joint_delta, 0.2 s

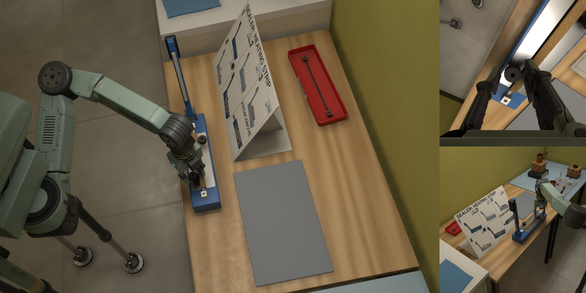R joints -104 110 83 125 70 84 -165, 525 240 90, 0 0 -100, 58 81 0, 38. Torso joints 615. Base. Camera 883 -335 1351, -20 46 -86, 97 21 -12

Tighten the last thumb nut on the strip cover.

R500500501500500500504500 B500500500
